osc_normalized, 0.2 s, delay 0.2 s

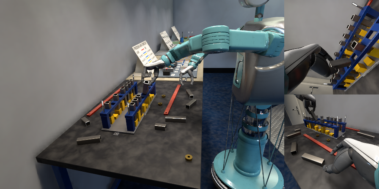R 435 -37 54, -19 61 -77, 95 30 0, 28, tips 15 17 124, 15 76 125, 6 44 74. L 620 293 177, 26 47 -84, -95 0 -30, 9, tips 15 -30 123, 15 -64 124, 6 -45 62. Base. Camera 350 1167 502, 30 -87 -39, -95 -29 -8

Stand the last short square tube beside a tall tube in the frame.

[0.000, 0.000, 0.000, 0.000, 0.000, 0.000, 0.41, 0.000, 0.000, 0.000, 0.000, 0.000, 0.000, 0.000, 0.000, 0.000, 0.015, 0.027, -0.011, 0.006, -0.003, 0.008, 1.00, 0.000, 0.000, 0.000, 0.000, 0.000, 0.000, 0.000, 0.000, 0.000, 0.000, 0.000, 0.000]
